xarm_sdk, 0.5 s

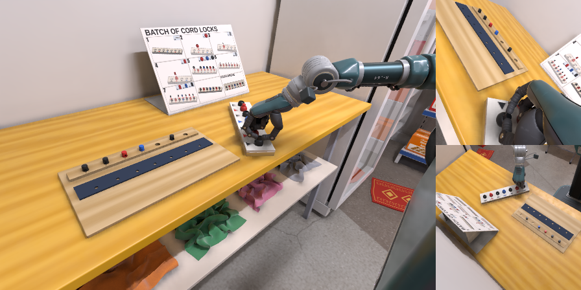R 441 -244 33, 1 7 -100, 90 43 4, 2, tips 18 34 106, 20 56 108, 7 45 63, -10 43 56, -22 42 51. Base. Camera 138 249 367, 57 -62 -53, -71 -70 4
arm.set_servo_cartesian([441.2, -243.6, 32.7, 177.7, -3.3, 115.9])
arm.set_gripper_position(14)
arm.move_thumb(17.5, 33.8, 106.3)
arm.move_index(19.9, 56.2, 107.5)
arm.move_middle(6.8, 44.6, 62.8)
arm.move_ring(-9.9, 43.3, 55.7)
arm.move_little(-21.7, 41.8, 50.5)
base.move(0.0, 0.0, 0.0)

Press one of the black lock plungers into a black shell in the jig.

arm.set_servo_cartesian([441.5, -243.3, 33.0, 177.8, -3.3, 115.9])
arm.set_gripper_position(0)
arm.move_thumb(17.8, 38.3, 104.9)
arm.move_index(20.5, 49.7, 103.7)
arm.move_middle(6.8, 44.1, 63.5)
arm.move_ring(-10.0, 43.5, 55.6)
arm.move_little(-21.2, 41.4, 50.8)
base.move(0.1, 0.0, 0.0)
